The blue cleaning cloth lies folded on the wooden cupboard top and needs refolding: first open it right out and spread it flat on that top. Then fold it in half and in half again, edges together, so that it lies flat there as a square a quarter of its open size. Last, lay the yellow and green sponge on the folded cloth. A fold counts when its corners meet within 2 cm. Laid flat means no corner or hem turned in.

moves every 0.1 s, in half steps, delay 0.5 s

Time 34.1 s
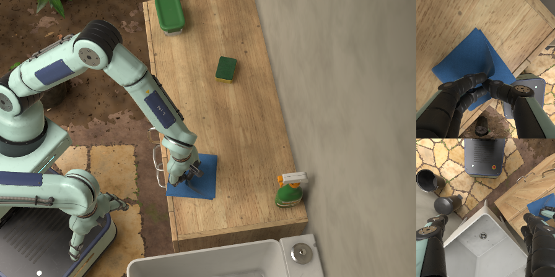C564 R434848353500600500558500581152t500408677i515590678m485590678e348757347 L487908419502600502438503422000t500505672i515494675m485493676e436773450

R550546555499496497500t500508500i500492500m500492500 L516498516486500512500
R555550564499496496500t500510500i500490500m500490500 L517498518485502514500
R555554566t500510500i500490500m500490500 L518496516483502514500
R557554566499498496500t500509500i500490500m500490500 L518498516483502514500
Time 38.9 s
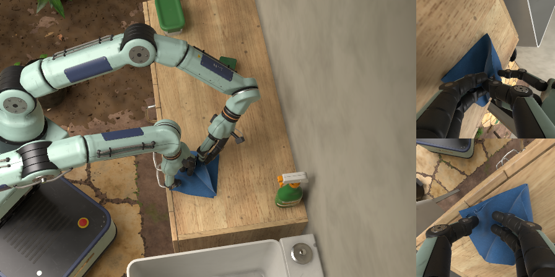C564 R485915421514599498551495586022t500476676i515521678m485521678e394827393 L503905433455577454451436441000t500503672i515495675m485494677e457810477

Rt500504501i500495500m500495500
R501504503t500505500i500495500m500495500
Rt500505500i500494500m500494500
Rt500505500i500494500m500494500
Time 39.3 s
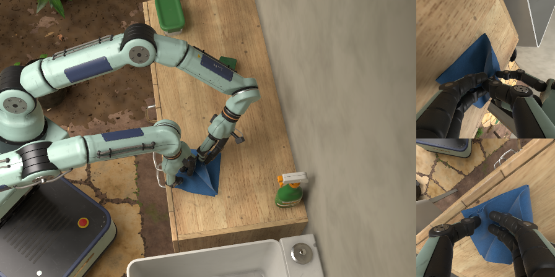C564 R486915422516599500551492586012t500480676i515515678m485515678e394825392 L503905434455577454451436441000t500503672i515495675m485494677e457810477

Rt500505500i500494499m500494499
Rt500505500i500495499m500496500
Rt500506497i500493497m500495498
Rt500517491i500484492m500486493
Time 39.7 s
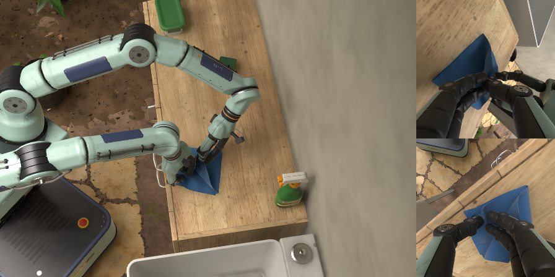C564 R486915423517599503551489586001t500486677i515510679m485509678e394824391 L503905433455577454451436441000t500503672i515495675m485494677e457810477

Rt500527484i500476487m500479488
R500498500t500530483i500474486m500477487
R501486498t500528484m500481490
R501472498m500485492
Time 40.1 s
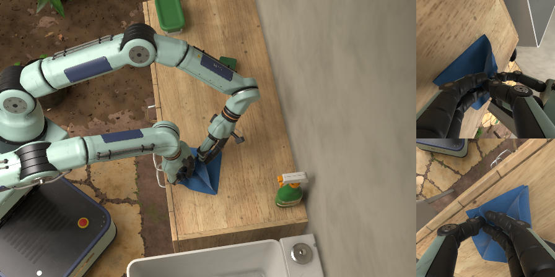C564 R486915423517599503551489586000t500489677i515507679m485504679e394824391 L503905434455577454451436441000t500503672i515495675m485494677e457810477

R501464498
R498466499
hold
R500494500
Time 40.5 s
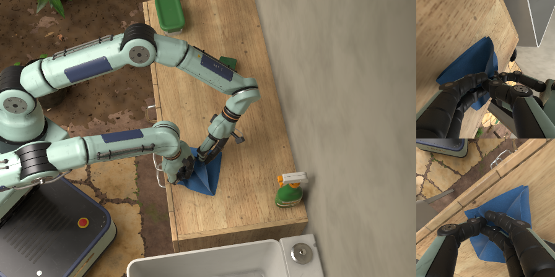C564 R487914423517599503551489586000t500491676i515507679m485495674e394824391 L503905434455577454451436441000t500503672i515495675m485494677e457810477

hold
hold
hold
hold
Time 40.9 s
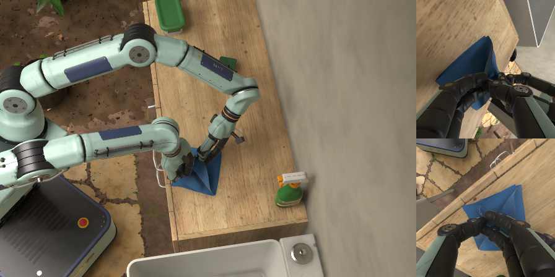C564 R487908423517598503551489586000t500491676i515507679m485496675e393820391 L503905434455577454451436441000t500503672i515495675m485494677e457810477

hold
hold
hold
hold
hold
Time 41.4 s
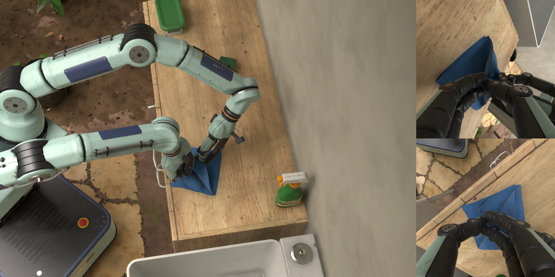C564 R487908423517599503551489586000t500491676i515507679m485496675e393820391 L503905433455577454451436441000t500503672i515495675m485494677e457810477

hold
hold
hold
hold
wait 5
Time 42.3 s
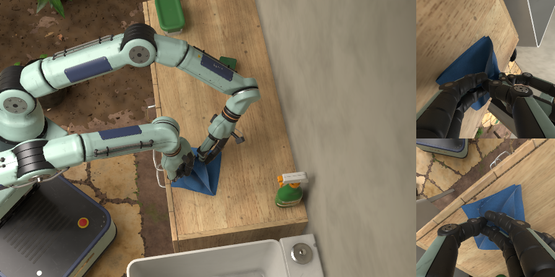C564 R487908423517599503551489586000t500492676i515507679m485496675e393820391 L503905433455577454451436441000t500503672i515495675m485494677e457810477

hold
hold
hold
hold
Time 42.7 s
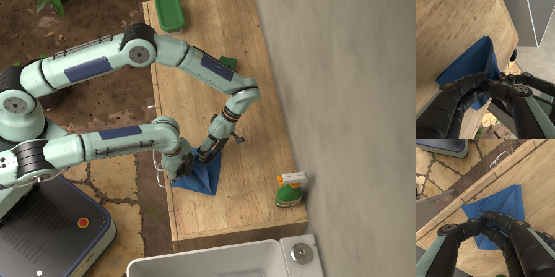C564 R487908423517599503551489586000t500492676i515506679m485496675e393820391 L503905433455577454451436441000t500503672i515495675m485494677e457810477

hold
hold
Rm500485491
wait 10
Ri500475487
hold
hold
hold
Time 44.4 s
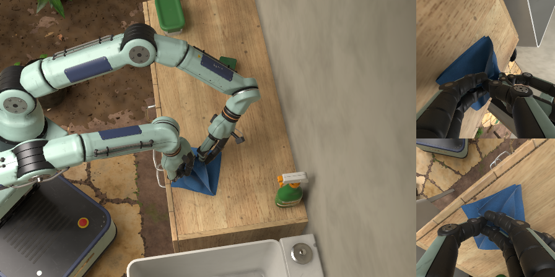C564 R487908423517599503551489586000t500492676i515506679m485496675e393820391 L503905433455577454451436441000t500503672i515495675m485494677e457810477

hold
hold
hold
hold
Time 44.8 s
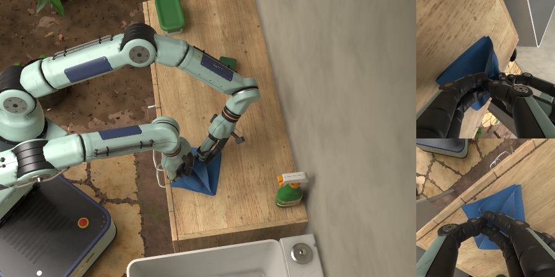C564 R487908423517599503551489586000t500492676i515505679m485496675e393820391 L503905433455577454451436441000t500503672i515495675m485494677e457810477

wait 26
R495478503503498497500 L508480507499510491500
R494456506506498495500 L519460512497518484500
R492440506508498494500 L524446516496524478500
R491442508510498495500 L526446517497526476500
R491440508510496495500 L528446519497526476500t500481489
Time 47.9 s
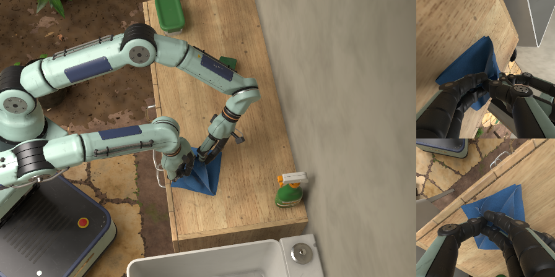C564 R487908423517599503551489585000t500492676i515505679m485496675e393820391 L503905433455577454451436441000t500503672i515495675m485494677e457810477

R491440508510496495500 L526444519497526476500i500518491
R493440510510496495500 L526444519497526476500
R492442512509498497500 L526444519495526475500
R491442514508498496500 L525448520495526475500m500514492
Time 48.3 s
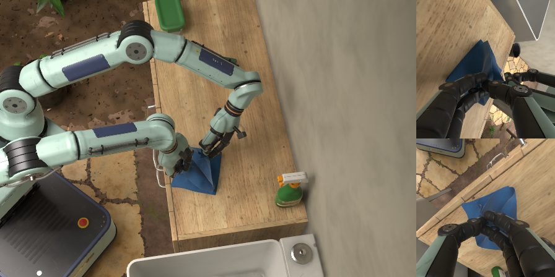C564 R485897425521597509549482586000t500492676i515505679m485496675e391808387 L508896437460582459433443452000t500502672i515494676m485499675e455804477

R491442516508496494500 L524448524497526476500e485478514
R491444520510496495500 L522446524497526476500
R493446521510498495500 L521446526497526476500
R493446523510498495500 L521448527496526478500
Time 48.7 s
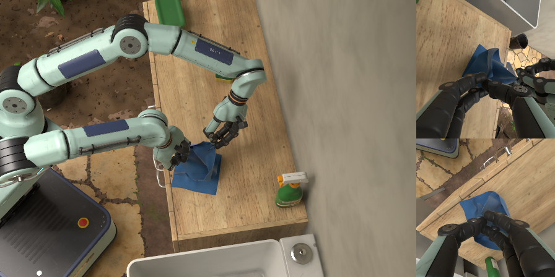C564 R484885427524596516546474585000t500492676i515505679m485496675e387798382 L514884441467587464416455468000t500502672i515494676m485498675e452798477

R492448525510496495500 L521448527496526478500
R493448527510496495500 L520448529495524475500
R493450529508496494500 L520448529495524475500
R492450533508498494500 L519450533497526476500
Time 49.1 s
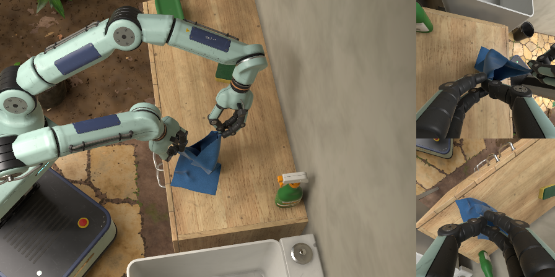C564 R482873431528593522543467584000t500492676i515505679m485496675e383791380 L519873446477592467405471486000t500502672i515494676m485498675e448793480

R491452535510498495500t500498501i500507502m500509503 L519450533497526476500m500515492
R494450534510496495500 L519450533497526476500
R494452534510496495500t500502499i500502500m500505501 L516450535495526475500
R493450536510496495500t500508496i500496497m500499499 L516452535495526475500
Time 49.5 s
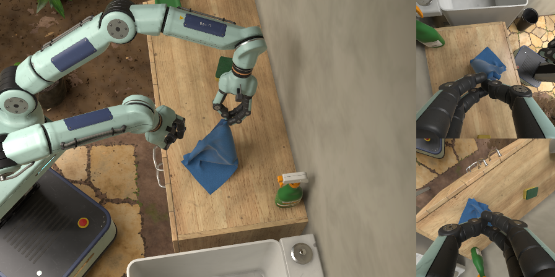C564 R481862437531591529539460583000t500493675i515499676m485497675e380786378 L523862452487594467401488505000t500502672i515493677m485498675e445788482

R493452536508498494500t500507496m500500499 L518450535497524476500i500519490
R494452534508498494500t500505497i500497498m500501500 L518450535497524476500
R493452536510496495500t500501498i500499499m500503501 L516450535495526475500
R493452536511496493500t500497500i500502501m500506503 L516450535495526475500
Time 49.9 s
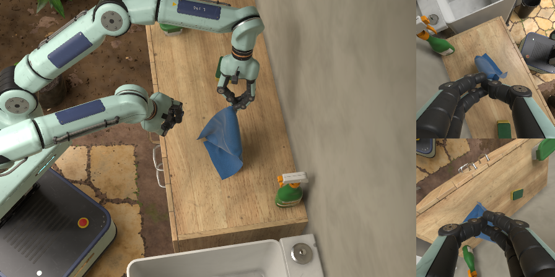C564 R480851444534587536536453581000t500493676i515503677m485500675e378782378 L528852460497594467403505524000t500502672i515493677m485498675e441785486

R493452536511496493500t500497500i500503501m500507503 L518450535497526476500
R492454533508498494500t500497501 L517454533496524478500
R495460528508498496500m500508503 L514462530498520480500
R496478518t500497500 L509476518498512487500
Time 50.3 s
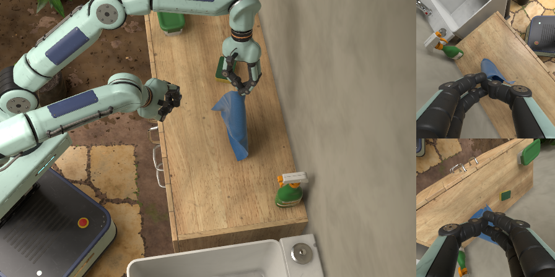C564 R478841452536583542532447578000t500494675i515503676m485501674e376780379 L532841467507593463412523541000t500501672i515493677m485498675e438783489

Rt500497500m500508503
Rt500498500
Rt500509496i500492497m500493497
Rt500520489i500484492m500484492
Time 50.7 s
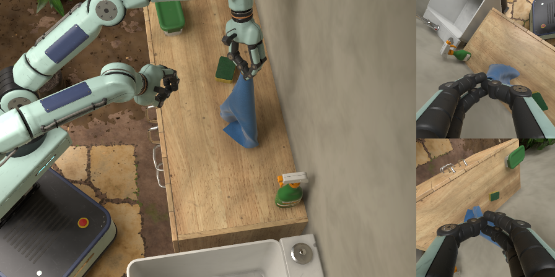C564 R477832459539579548528440575000t500492675i515505677m485501674e374778380 L536832474515590459425537555000t500501672i515493677m485498675e438784492

R500498500t500525486i500480490m500480490
Rt500517491i500486493m500487494
Rt500510495i500491496m500492497
Rt500504498i500496498m500497499
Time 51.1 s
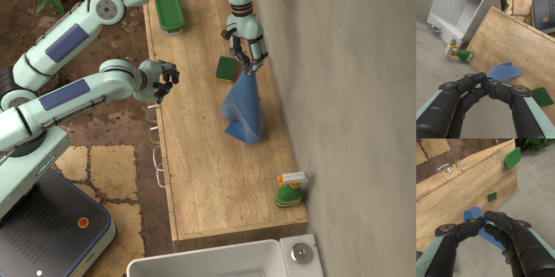C564 R477831460539578548528440575000t500491674i515505677m485507677e374778380 L536831474517589459427540556000t500501672i515493677m485498675e437784492

Rt500499501i500501500m500501501
Rt500495502i500503501m500504502
Ri500503501
hold
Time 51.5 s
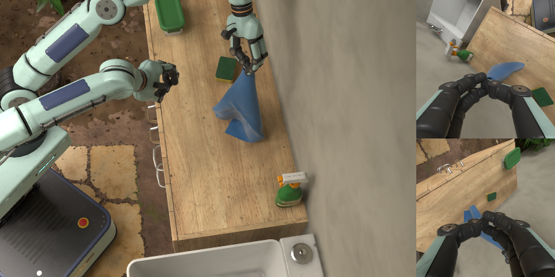C564 R477831460539578548528440575000t500495673i515503676m485504676e374778380 L536831475517589459427540556000t500501672i515493677m485498675e437784492

Rt500502499i500498499m500498499
Rt500514493i500489495m500489495
Rt500524487i500481490m500481490
Rt500522487i500482490m500482490
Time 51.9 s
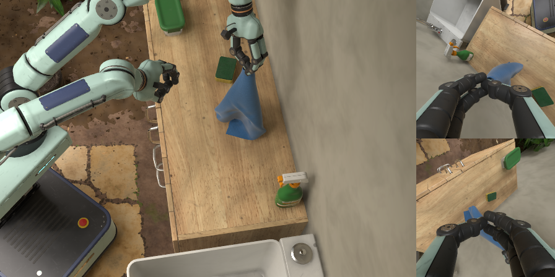C564 R477831460539578548528440575000t500491674i515506677m485507677e374778380 L536831475517589459427539556000t500501672i515493677m485498675e437784492

Rt500515492i500487494m500487494
Rt500509495i500492496m500492496
Rt500503498i500497499m500497499
Rt500498501i500501501m500501501
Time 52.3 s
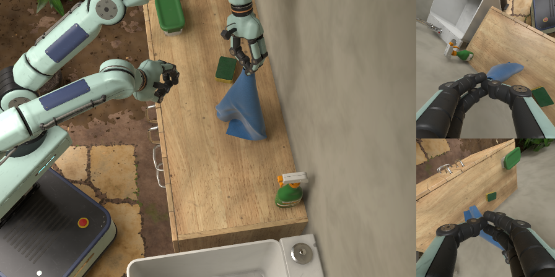C564 R477831460539578548528440575000t500494673i515503676m485504676e374778380 L536831475517589459427539556000t500501672i515493677m485498675e437784492

Rt500495502i500504502m500504502
hold
hold
Rt500506498i500495498m500495498
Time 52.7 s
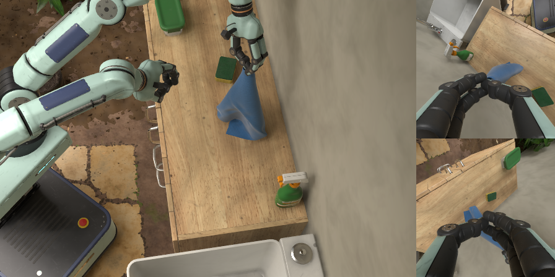C564 R477831460539578548528440575000t500494673i515504676m485504676e374778380 L536831475517589459427539556000t500501672i515493677m485498675e437784492

Rt500518491i500486493m500486493
Rt500525486i500479489m500480489
Rt500519489i500484492m500484492
Rt500512493i500490495m500490495
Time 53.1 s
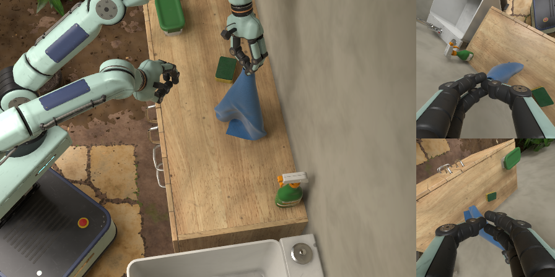C564 R477831460539578548528440575000t500490675i515507678m485507678e374778380 L536831475517589459427539556000t500501672i515493677m485498675e437784492

Rt500506496i500494497m500494497
Rt500501499i500499499m500499499
Rt500496502i500503502m500503502
Rt500496502i500503502m500503502
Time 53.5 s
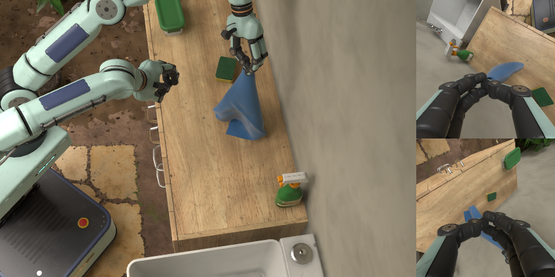C564 R477831460539578548528440575000t500495673i515503676m485503676e374778380 L536831475517589459427539556000t500501672i515493677m485498675e437784492

Ri500503501
Rt500499500i500500499
Rt500511494i500491495m500491495
Rt500522488i500482491m500483491
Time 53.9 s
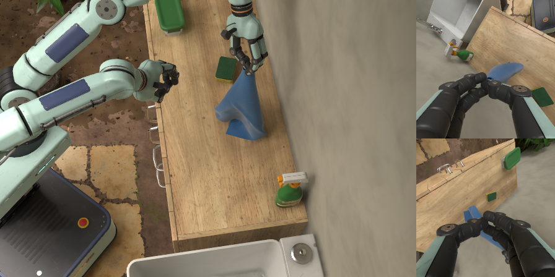C564 R477831460539578548528440575000t500493673i515505677m485505676e374778380 L536831475517589459427539556000t500501672i515493677m485498675e437784492

Rt500523487i500481490m500481490
Rt500516492i500487494m500487494
Rt500509495i500492496m500492496
Rt500504498i500497499m500497499 Le503508511
